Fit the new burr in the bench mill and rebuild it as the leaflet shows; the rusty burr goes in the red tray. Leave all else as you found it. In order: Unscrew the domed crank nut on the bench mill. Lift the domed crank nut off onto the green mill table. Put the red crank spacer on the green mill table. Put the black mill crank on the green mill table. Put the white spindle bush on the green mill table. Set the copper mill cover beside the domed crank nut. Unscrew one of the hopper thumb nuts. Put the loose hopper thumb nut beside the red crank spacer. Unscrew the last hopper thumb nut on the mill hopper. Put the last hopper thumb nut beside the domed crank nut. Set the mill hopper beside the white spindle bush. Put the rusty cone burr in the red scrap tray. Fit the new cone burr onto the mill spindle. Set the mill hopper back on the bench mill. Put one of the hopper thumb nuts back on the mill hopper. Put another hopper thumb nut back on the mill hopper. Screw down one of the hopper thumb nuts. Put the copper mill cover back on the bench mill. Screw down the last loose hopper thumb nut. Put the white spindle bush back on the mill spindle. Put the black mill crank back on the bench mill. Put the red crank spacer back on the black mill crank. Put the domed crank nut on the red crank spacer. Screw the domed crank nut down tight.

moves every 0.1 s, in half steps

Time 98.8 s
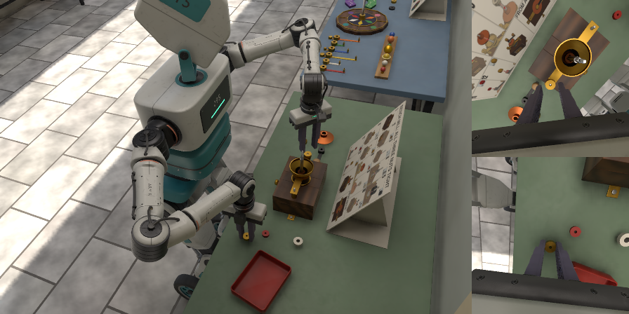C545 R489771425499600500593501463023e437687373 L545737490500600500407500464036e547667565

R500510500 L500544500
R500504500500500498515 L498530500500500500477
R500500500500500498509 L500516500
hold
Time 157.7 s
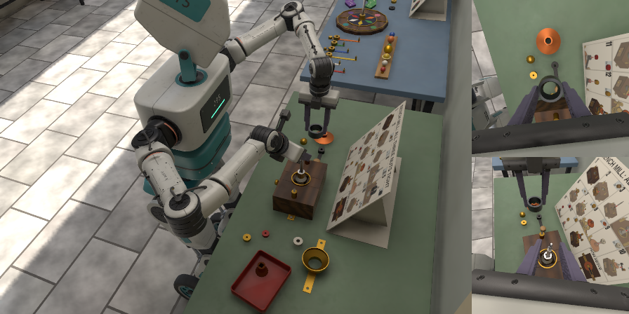C545 R537721472546574549573500431040e459674381 L554737514500600500593500462054e540661588

R500444482497498503500 L467430414e506454423
R501482461490494508500 L465430414e502458422
R503518437485490513540 L465432414e496460419
R505546417482486516540 L467432414e492464420
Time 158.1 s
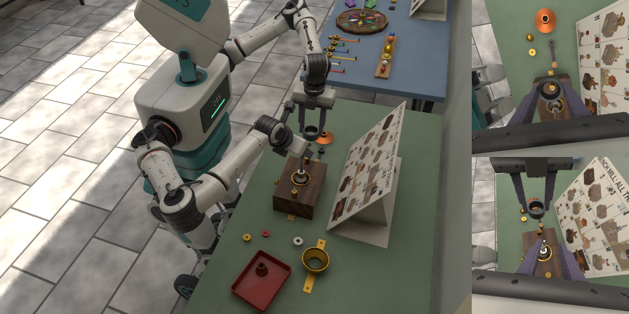C545 R538716464539580545576500434040e458671381 L547722496500600500593500462054e541651570

R504560406479486518540 L465440412e489468417
R502560404477486517540 L462452407e484474412
R503560402475486517539 L466468416e482482420
R504560402474486516500 L474484436e486492439
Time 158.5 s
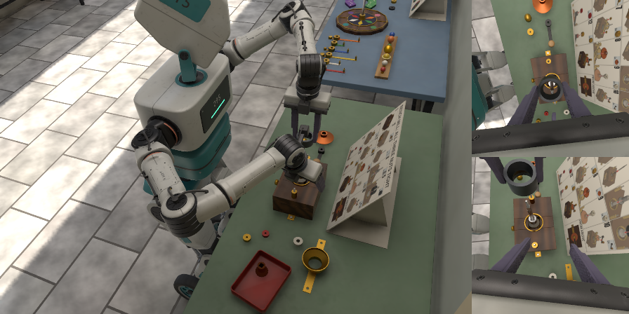C545 R538729443523591535582501443100e458675380 L539712476500600501593500462054e537645551

R506558403474486514500 L484494461e492498463
R504558402474486514500 L493500484e499500487
R505558400472486514500
R505558400473486512500
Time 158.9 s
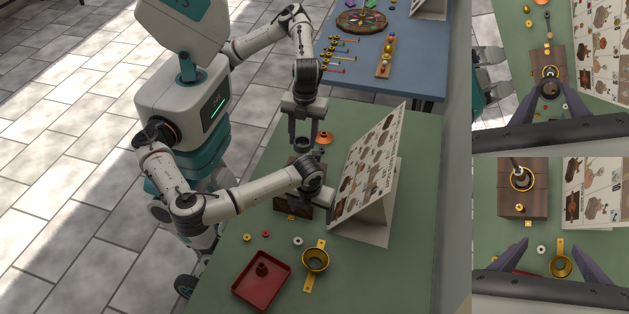C545 R539742421509598519588501453100e462676382 L537711471500600500593500462054e536645546

R504560402473486512500 L501498502
R505562409473486512500
R506558432478490507500
R504552464
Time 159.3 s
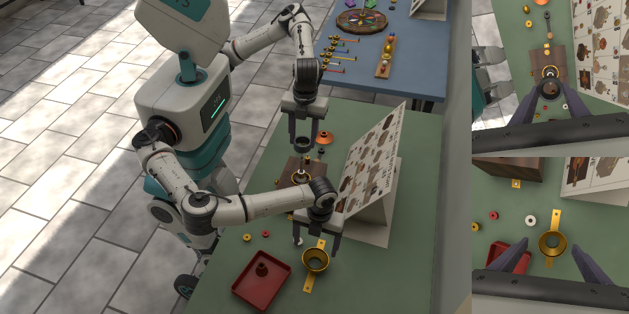C545 R540755402500600502592501462100e467680385 L537711471500600500593500462054e536645546

R501534486496500499500
R501514496
R502502500
hold
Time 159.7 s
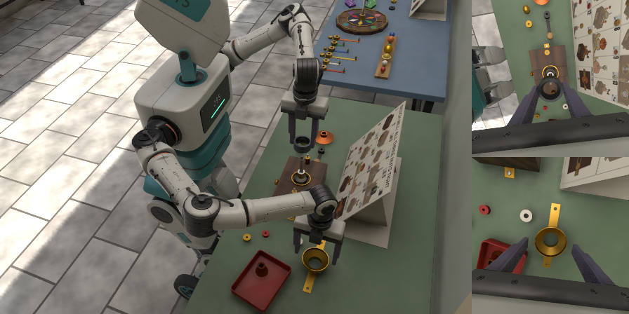C545 R540760400500600500593500462100e468682385 L537711471500600500593500462054e536645546

hold
R502518500 L500510500500498500500
R501534502 L502522500
R500536502 L502540499
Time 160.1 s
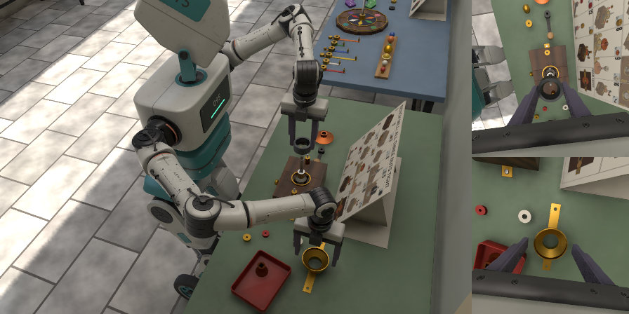C545 R541764400500600500593500462100e468684385 L537714471500600500593500463054e537646546

R500526500 L500554498
R500516500 L498564500e511522496
L500568502e511522496
L500570500e512526495
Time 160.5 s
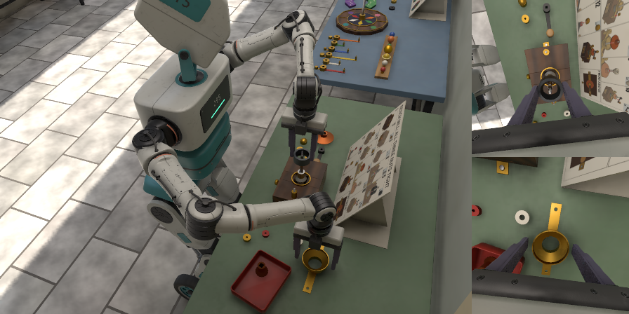C545 R541767401500600500592500462100e468685385 L537728471500600500593500463054e540651546

L500572500e512530493
L500570500e512530493
L498564501e510528492
L498548501e506520493
